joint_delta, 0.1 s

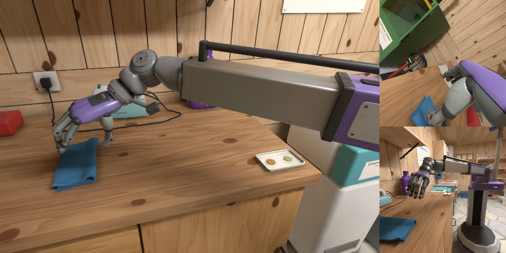R joints 40 94 248 47 -60 -79, 768 -439 145, 36 -12 -92, 87 39 29, 80, tips 15 0 122, 21 94 122, 4 95 123, -12 95 119, -28 94 102. Torso joints 656. Camera 650 42 425, -24 -85 -47, -96 27 0

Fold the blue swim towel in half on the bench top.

R504519462473462536501t500500500i500500500r500500500l500500500
